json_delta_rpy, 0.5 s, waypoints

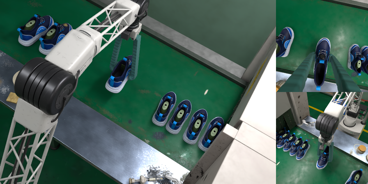R 926 46 115, 0 0 -100, 9 -100 0, 72. Camera 66 -381 1342, 53 20 -82, 53 -84 14

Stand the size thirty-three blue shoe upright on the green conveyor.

{"arm": {"position": {"x": 1.3, "y": 0.0, "z": -90.3}, "rotation": {"roll": 0.0, "pitch": 0.2, "yaw": 0.0}, "grip": 0.29}}
